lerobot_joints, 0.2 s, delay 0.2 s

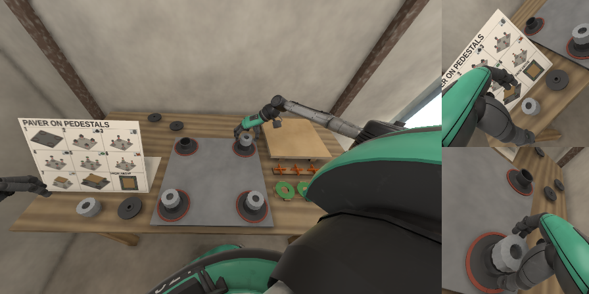R joints 38 66 -44 73 108 -59 -68, 490 -405 75, 0 0 -100, 57 82 0, 76, tips 15 1 125, 24 92 126, 6 92 125, -10 41 66, -21 39 60. L joints 94 94 -95 123 100 -51 -20, 401 298 232, 0 0 -100, -71 70 0, 84, tips 15 2 124, 23 -96 126, 6 -96 125, -10 -40 66, -21 -39 59. Torso joints 309. Base. Head -28 45. Camera 99 -38 585, 58 -33 -74, -47 -88 3
{"right_j1.pos": 37.9, "right_j2.pos": 65.5, "right_j3.pos": -44.5, "right_j4.pos": 73.5, "right_j5.pos": 107.5, "right_j6.pos": -59.0, "right_j7.pos": -67.6, "right_grip.pos": 79, "right_thumb_x.pos": 14.7, "right_thumb_y.pos": 1.3, "right_thumb_z.pos": 124.5, "right_index_x.pos": 24.2, "right_index_y.pos": 92.3, "right_index_z.pos": 125.9, "right_middle_x.pos": 6.4, "right_middle_y.pos": 92.1, "right_middle_z.pos": 125.5, "right_ring_x.pos": -9.7, "right_ring_y.pos": 40.6, "right_ring_z.pos": 66.4, "right_little_x.pos": -21.0, "right_little_y.pos": 38.9, "right_little_z.pos": 59.8, "left_j1.pos": 94.2, "left_j2.pos": 94.4, "left_j3.pos": -95.3, "left_j4.pos": 123.1, "left_j5.pos": 99.7, "left_j6.pos": -50.6, "left_j7.pos": -20.5, "left_grip.pos": 87, "left_thumb_x.pos": 15.3, "left_thumb_y.pos": 2.4, "left_thumb_z.pos": 124.5, "left_index_x.pos": 23.4, "left_index_y.pos": -96.0, "left_index_z.pos": 125.5, "left_middle_x.pos": 6.0, "left_middle_y.pos": -96.4, "left_middle_z.pos": 125.1, "left_ring_x.pos": -9.8, "left_ring_y.pos": -39.8, "left_ring_z.pos": 66.0, "left_little_x.pos": -21.2, "left_little_y.pos": -39.0, "left_little_z.pos": 59.2, "t1.pos": 309.2, "forward.pos": 0.0, "left.pos": 0.0, "turn_left.pos": 0.0, "pan.pos": -27.9, "tilt.pos": 45.0}

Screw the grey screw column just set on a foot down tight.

{"right_j1.pos": 49.9, "right_j2.pos": 53.4, "right_j3.pos": -46.5, "right_j4.pos": 53.9, "right_j5.pos": 103.9, "right_j6.pos": -83.7, "right_j7.pos": -97.4, "right_grip.pos": 79, "right_thumb_x.pos": 14.7, "right_thumb_y.pos": 1.1, "right_thumb_z.pos": 124.6, "right_index_x.pos": 23.8, "right_index_y.pos": 92.8, "right_index_z.pos": 125.8, "right_middle_x.pos": 6.4, "right_middle_y.pos": 92.0, "right_middle_z.pos": 125.5, "right_ring_x.pos": -9.7, "right_ring_y.pos": 40.7, "right_ring_z.pos": 66.5, "right_little_x.pos": -21.2, "right_little_y.pos": 39.4, "right_little_z.pos": 59.0, "left_j1.pos": 94.1, "left_j2.pos": 94.4, "left_j3.pos": -95.3, "left_j4.pos": 123.1, "left_j5.pos": 99.7, "left_j6.pos": -50.5, "left_j7.pos": -20.5, "left_grip.pos": 87, "left_thumb_x.pos": 15.4, "left_thumb_y.pos": 2.8, "left_thumb_z.pos": 124.4, "left_index_x.pos": 23.3, "left_index_y.pos": -95.9, "left_index_z.pos": 125.5, "left_middle_x.pos": 6.1, "left_middle_y.pos": -96.6, "left_middle_z.pos": 125.1, "left_ring_x.pos": -9.8, "left_ring_y.pos": -39.8, "left_ring_z.pos": 66.1, "left_little_x.pos": -21.0, "left_little_y.pos": -39.0, "left_little_z.pos": 59.3, "t1.pos": 309.2, "forward.pos": 0.0, "left.pos": 0.1, "turn_left.pos": 0.0, "pan.pos": -27.9, "tilt.pos": 45.0}
